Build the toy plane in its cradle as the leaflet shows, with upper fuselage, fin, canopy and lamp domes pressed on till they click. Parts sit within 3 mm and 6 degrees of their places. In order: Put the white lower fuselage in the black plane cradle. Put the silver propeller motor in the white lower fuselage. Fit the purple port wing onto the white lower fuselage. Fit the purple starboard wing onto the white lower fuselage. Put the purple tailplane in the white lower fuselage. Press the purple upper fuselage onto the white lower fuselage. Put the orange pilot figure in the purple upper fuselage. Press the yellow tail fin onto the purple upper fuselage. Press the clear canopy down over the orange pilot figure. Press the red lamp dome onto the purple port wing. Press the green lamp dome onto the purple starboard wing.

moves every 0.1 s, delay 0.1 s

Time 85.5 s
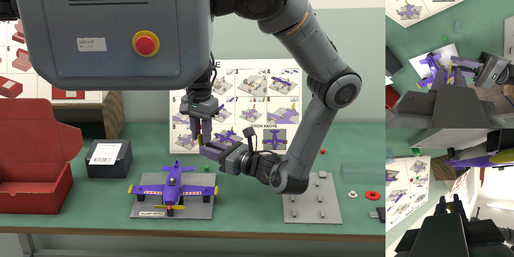C530 R495704572420500560440500420019e571633519 L496699570502600501581499441026e429597578

hold
hold
hold
hold
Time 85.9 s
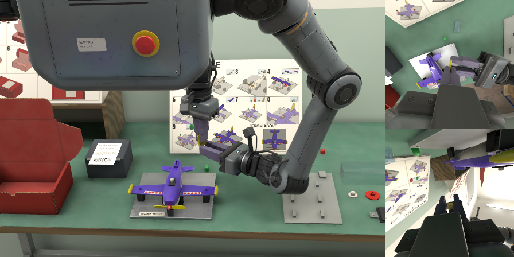C530 R495704572420500559441500420019e571633519 L496699570502600501581499441003e429597578

hold
hold
R500500500500500500515
hold
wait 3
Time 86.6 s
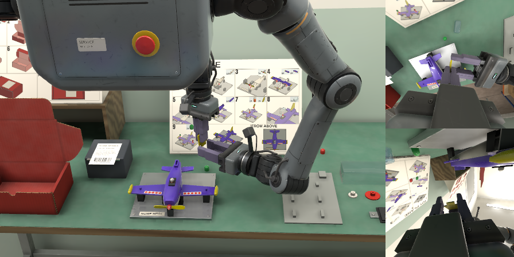C530 R495704572419500559441500419034e571633519 L496699570502600501581499441003e429597578

hold
R504500497
R512500491e508498489
R521500484e513497483 L498500500500508500500
R527500478e514496481 L494501501500522500500
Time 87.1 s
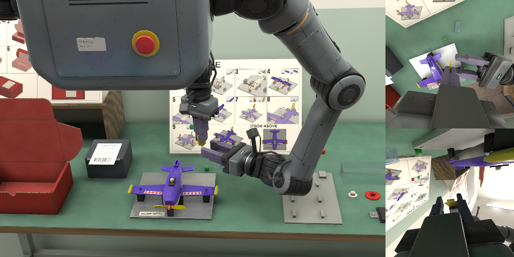C530 R498704570420500559441500420034e573632517 L496699570502600501580499440003e429597578

R526500482497507497500e521490480 L490501503500531500500
R521502492491518491500e527482483 L488501503500533500500
R517503496486525487500e525480487 L488501503500533500500e497485506
R516502498484527487500 L488501503500533500500
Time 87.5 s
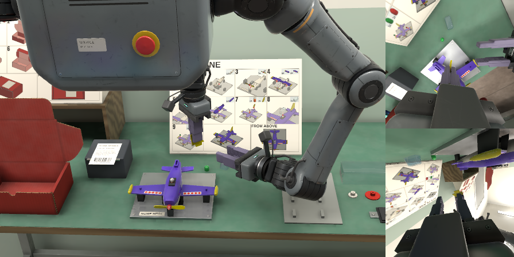C530 R509705564432513573427500432034e582627509 L491699571502600500544499410003e427593580

R513502498487521491500 L491500503500526500500
R506501498494510496500e505498484 L496500501500512500500
Re503501480
Re502501481
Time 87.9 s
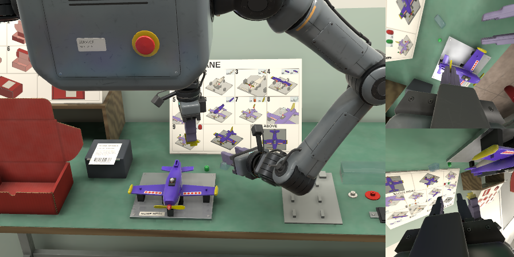C530 R514705563454531583412500452034e588623503 L488699571502600500515499401003e426588582

Re501501483
Re500501483 L500500501
R501500500498502500540e500500483 L499500501500502500500
R508500500491512497540e501499485 L495501501500514500500
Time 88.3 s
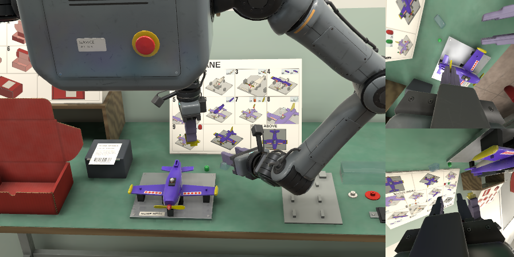C530 R514705563455531583412500452034e589623495 L488699572502600500515499401003e426588582

R515500499485523494540 L491503502500527501500
R517500497481527494540 L489503504500533501500
R517500496479528496529 L490503504500534500500e494495503
R517498496479528499500 L490504503500533499500e495499502
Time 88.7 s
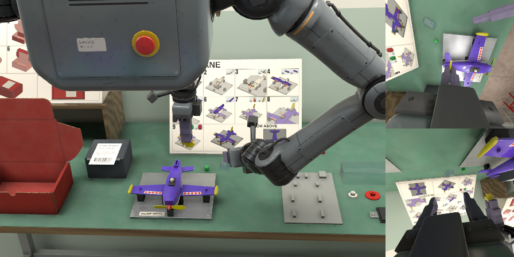C530 R521706563487554583401500484073e589623490 L484701572501600499474499403003e426585582

R516498495479528501500 L489505502500533500500e493499502
R515498495479528503500 L491506503501533500500e495502501
R513497495480527505500 L492507503500532500500e494504501
R510497496484523505500 L494506502500527500500e492505501
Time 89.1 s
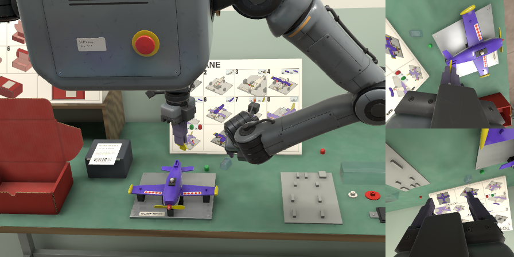C530 R528705560516578561404499526080e586627490 L479703573501600499430500429003e423585583

R508497498488519505500 L496505501500522500500e495505500
R505498497490516506500e496502484 L496505500500519500500e496506499
R505497498490515506500 L497506501500518500500e497507499
R505497499491514506500 L497506501500517500500e499506499
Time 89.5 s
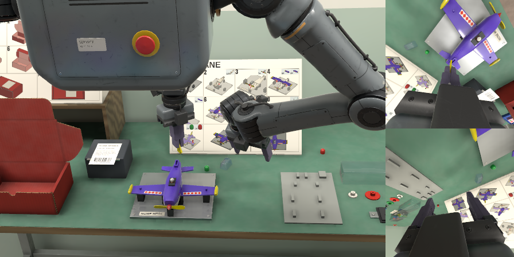C530 R531704559523589539415499552080e584628487 L477706574500600498410499456003e421587583

R505497497492514506500 L497505501500517500500e498506499
R507497498493514506500 L498505500500517500500e497506499
R507496500492517508500 L499506501501519499500e497506499
R507496499490522512500 L499508501501525499500e499508498
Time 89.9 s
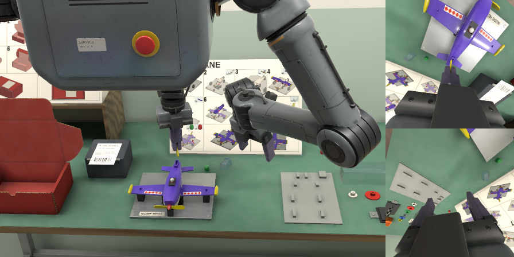C530 R534702558521595521429500570080e567638469 L476708574500600498402500483003e419590583

R507495499489525515500e432524501 L498510500500525500500
R507494500490527517500 L499509500500514500500
R507492503492528518500 L501507501
R505493504494528519500 L500505500e498507498
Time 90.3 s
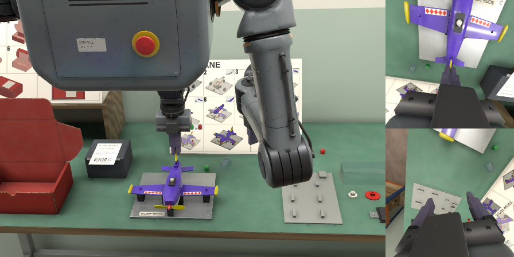C530 R537700557500600501461500592080e536648467 L475712575500600499401500510003e420592582

R503495506496528519500 L500503499e497507498
R501500508499528520500
R499503508500523517500
R498503504500512509500
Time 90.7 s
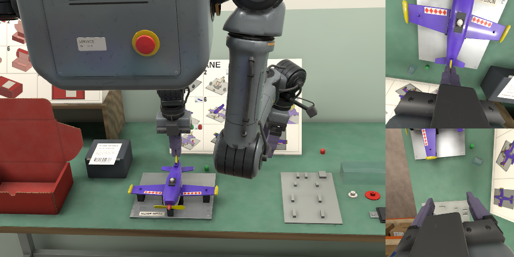C530 R537700558470595502503499600080e515650479 L475713575500600499400500510003e419594581

L500500500
hold
R500499501
hold
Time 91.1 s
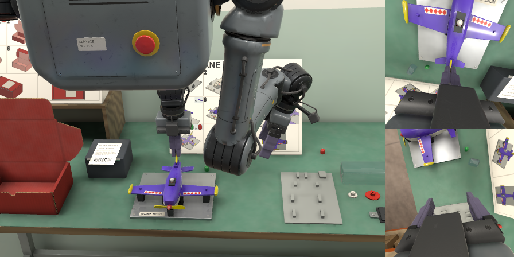C530 R537700559465594503509500600080e510650483 L475713574500600499400500510003e419594581

hold
L500501500499500500500
L499501499498500500500
L499501499
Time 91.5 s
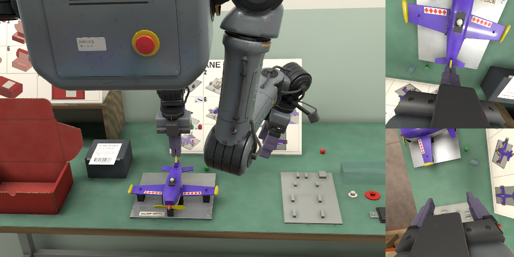C530 R537700559466594503509500600080e510650483 L475713574500600498400500510003e419594581

L499502500
L500502500
L500502500
L500503500
